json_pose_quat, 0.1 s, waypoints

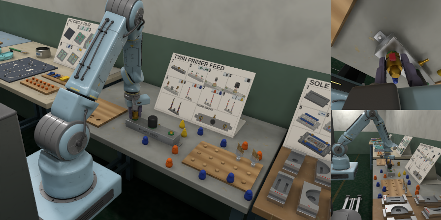R 490 101 58, 0 0 -100, 85 -52 0, 30. Base. Camera -342 -562 662, 76 45 -47, 54 -84 7
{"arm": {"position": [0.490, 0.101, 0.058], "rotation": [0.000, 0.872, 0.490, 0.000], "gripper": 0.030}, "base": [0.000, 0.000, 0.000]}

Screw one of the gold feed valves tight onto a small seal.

{"arm": {"position": [0.493, 0.104, 0.057], "rotation": [0.000, 0.936, 0.353, -0.001], "gripper": 0.018}, "base": [0.000, 0.001, 0.000]}
